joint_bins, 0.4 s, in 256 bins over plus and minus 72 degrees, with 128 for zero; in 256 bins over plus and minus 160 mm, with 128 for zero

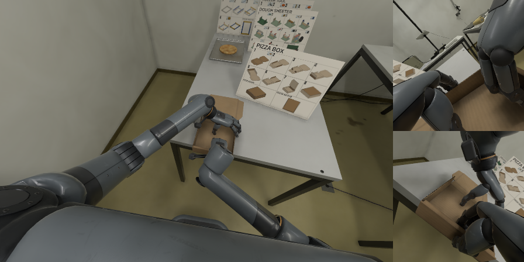R joints 5 19 -56 112 -20 -82 66, 436 -22 746, 2 0 -100, 100 -9 2, 9, tips 17 42 122, 25 67 124, 6 68 123, -14 67 120. L joints 37 13 -37 74 74 -64 -59, 559 -71 749, 0 -23 -97, 2 97 -23, 96, tips 17 10 122, 28 -100 125, 6 -107 125, -18 -107 121. Torso joints 618. Base. Camera 119 11 1363, 57 9 -82, 15 -99 0

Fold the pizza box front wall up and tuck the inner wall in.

133 123 136 125 148 118 118 1 128 128 128 128 128 128 128 128 129 128 128 128 128 128 128 128 128 128 128 219 128 128 128 128 128 128 128 128 128 128 128 128 127 128 128 128
